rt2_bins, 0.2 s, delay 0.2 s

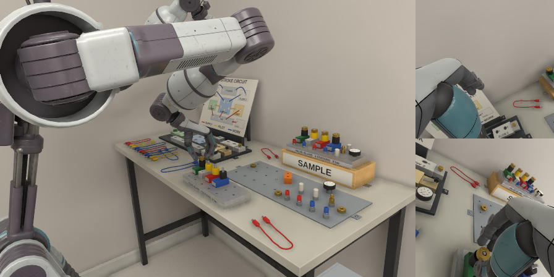R 565 92 949, 5 -5 -100, 90 -42 6, 26, tips 21 35 153, 33 81 155, 9 81 154. L 751 160 1325, 0 0 -100, -100 0 0, 119, tips 22 14 152, 30 -130 154, 6 -130 154. Camera -125 -869 1372, 58 76 -29, 78 -62 -7

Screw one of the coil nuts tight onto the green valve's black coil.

0 128 128 128 128 128 207 199 128 128 128 128 128 128 128 128 128 128 128 128 128 128 128 0 128 128 128 128 128 128 128 128 128
